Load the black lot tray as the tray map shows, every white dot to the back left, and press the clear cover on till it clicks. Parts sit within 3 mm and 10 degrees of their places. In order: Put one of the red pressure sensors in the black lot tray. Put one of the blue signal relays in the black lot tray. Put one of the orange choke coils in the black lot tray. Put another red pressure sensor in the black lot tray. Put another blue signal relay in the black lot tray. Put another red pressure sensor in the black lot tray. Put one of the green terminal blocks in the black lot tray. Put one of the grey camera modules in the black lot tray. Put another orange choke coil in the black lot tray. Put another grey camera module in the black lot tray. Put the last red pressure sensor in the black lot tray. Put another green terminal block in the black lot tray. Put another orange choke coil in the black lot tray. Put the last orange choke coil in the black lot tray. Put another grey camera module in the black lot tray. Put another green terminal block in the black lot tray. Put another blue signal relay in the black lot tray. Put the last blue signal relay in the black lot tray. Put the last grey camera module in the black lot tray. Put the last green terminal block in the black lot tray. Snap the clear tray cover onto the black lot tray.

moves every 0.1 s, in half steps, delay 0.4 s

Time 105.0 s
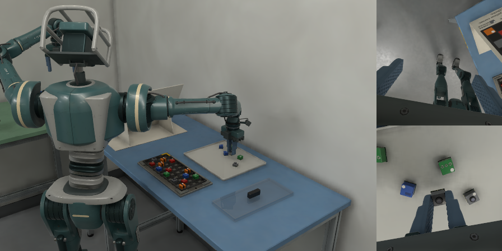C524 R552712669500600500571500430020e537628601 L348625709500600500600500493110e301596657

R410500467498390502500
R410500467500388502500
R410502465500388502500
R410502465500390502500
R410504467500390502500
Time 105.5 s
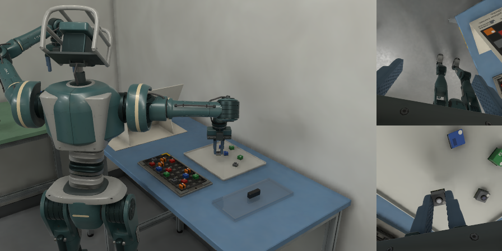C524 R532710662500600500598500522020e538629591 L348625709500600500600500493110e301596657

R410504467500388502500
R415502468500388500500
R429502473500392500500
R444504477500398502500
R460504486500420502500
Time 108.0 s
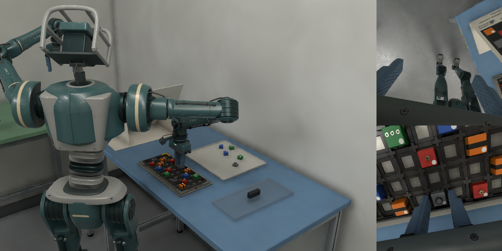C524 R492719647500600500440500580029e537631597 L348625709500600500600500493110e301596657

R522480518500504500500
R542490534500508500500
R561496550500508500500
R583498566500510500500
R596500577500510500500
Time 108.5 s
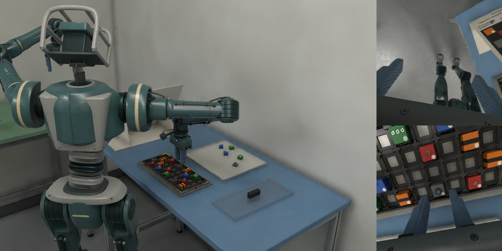C524 R494712649500600500442500581032e538630594 L348625709500600500600500493110e301596657

R602502582500510498500
R605502584500510498500
R604504582500510498500
R604506582500510498500e487502572
R604508582502510498500e481504578
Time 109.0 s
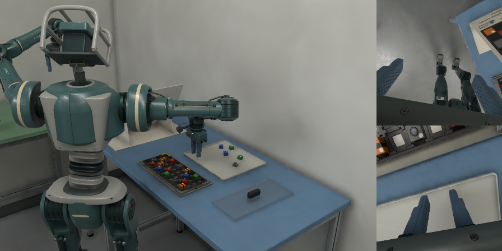C524 R516712666500600500449500586032e537630599 L348625709500600500600500493110e301596657

R602506580502510498500
R591508571500510498500
R574510559500510498500
R550514541
R530514523500504496500
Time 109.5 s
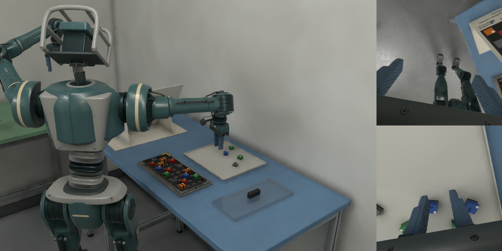C524 R544713688499600500458500591032e533631619 L348625709500600500600500493110e301596657

R515510511
R504504504
hold
hold
R502512500
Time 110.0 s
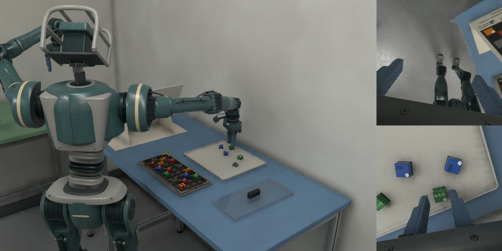C524 R556715698500600500463500593032e525637634 L348625709500600500600500493110e301596657

R502524500
R500524500
R500516500500500500484
hold
hold
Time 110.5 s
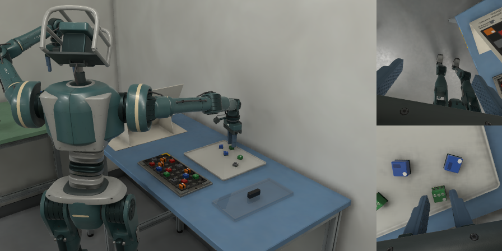C524 R556718698500600500463500593032e524639635 L348625709500600500600500493110e301596657

hold
R502496500
R502480500
R498462498
R489460493
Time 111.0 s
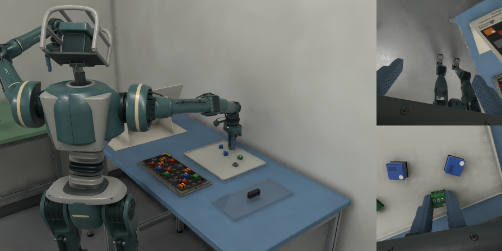C524 R556720698500600500463500593020e524640635 L348625709500600500600500493110e301596657

R479466486500498502500
R461478474500494502500
R442486461500492502500
R421492447500492502500
R403494437500492502500
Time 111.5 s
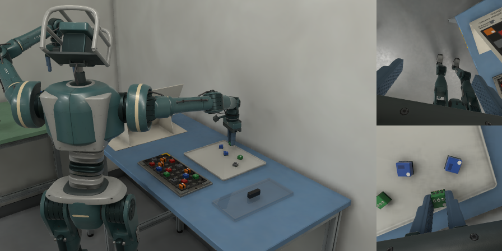C524 R554712697500600500462500593020e528635630 L348625709500600500600500493110e301596657

R393498430500490502500
R391500428498490502500
R390502426498490502500
R390504426498492502500
R390504426498492502500
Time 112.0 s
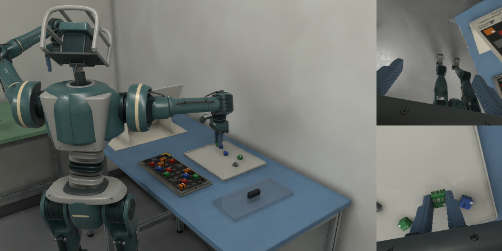C524 R533710683500600501455499589020e535630611 L348625709500600500600500493110e301596657

R391502428498490502500
R393502428498490502500
R397504432498490500500e501500508
R412504440498492500500e500500516
R431502454500492502500e498500518
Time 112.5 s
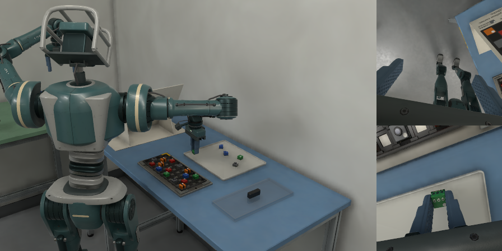C524 R504710663500600501447500585020e537630601 L348625709500600500600500493110e301596657

R453504468500494502500
R470506481500496502500
R487518489498498500500
R498526498
R500520500
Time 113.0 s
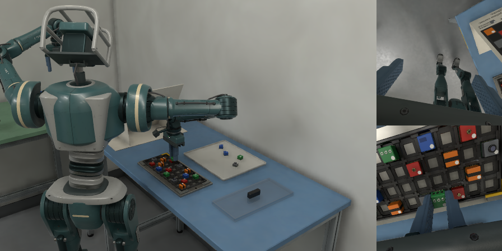C524 R483711650500600501441499581020e537630604 L348625709500600500600500493110e301596657

hold
hold
hold
R500504502500498500500
R500510502
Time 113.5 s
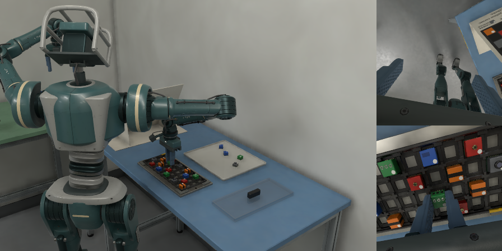C524 R481716648500600500441500580020e536632607 L348625709500600500600500493110e301596657

R500512502
R500512500
R500508500
R500504500500500500514
R500500500500500500509
R500500500
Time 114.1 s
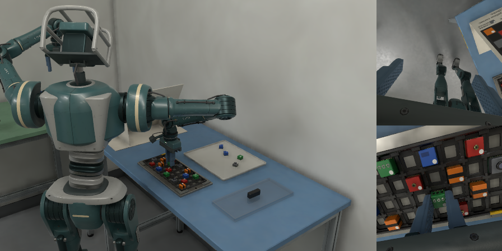C524 R481718649500600500440500580020e536632608 L348625709500600500600500493110e301596657

hold
R500498500
R500482500
R502466502500500500503
R509468509500504500500
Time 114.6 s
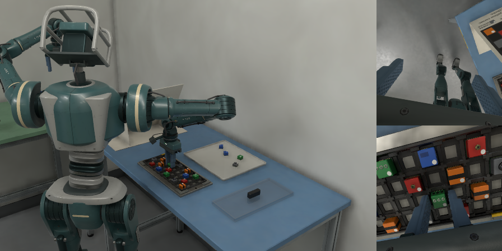C524 R481718649500600500440500580029e536632608 L348625709500600500600500493110e301596657

R522482518500510500500
R542490536500520500500
R561496552500526500500
R579498567500530500500
R592500579500530498500
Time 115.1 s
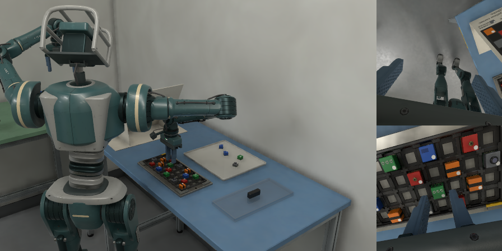C524 R483712650500600500443500582032e537631605 L348625709500600500600500493110e301596657

R599502585500530498500
R601502587500530500500
R601504587502530500500
R601506587502530498500e487498554
R601506585500530498500
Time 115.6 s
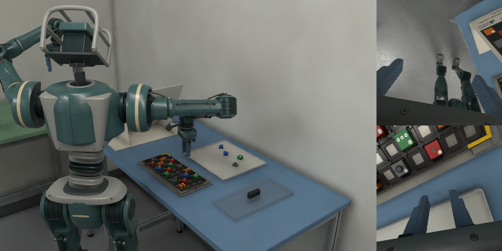C524 R505712669500600499466500594032e536630606 L348625709500600500600500493110e301596657

R599506583500528498500
R585510572502528498500
R570512559502528496500
R550512541500522496500
R531512527500516498500
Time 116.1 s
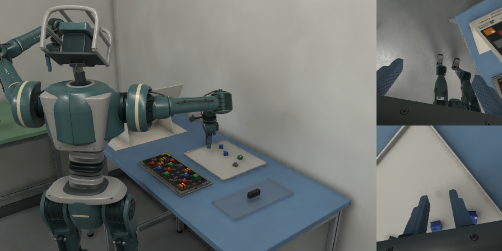C524 R531713691499600499493500600032e532631621 L348625709500600500600500493110e301596657

R513510513
hold
R500502500
hold
hold
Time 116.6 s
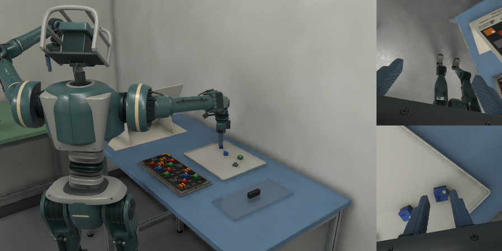C524 R543715701500600500512501599032e526635633 L348625709500600500600500493110e301596657

hold
R502508500
R504516500
R502518500
R500512500500500500484
R500506500
hold
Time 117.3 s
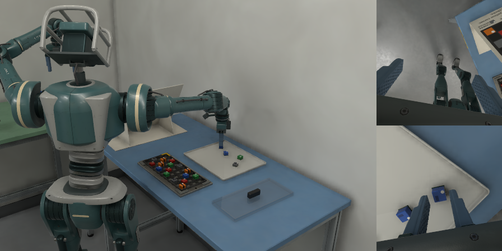C524 R543717701500600500511500599032e526636633 L348625709500600500600500493110e301596657

hold
R500498500
R500480500
R498462498
R489458495500504500500
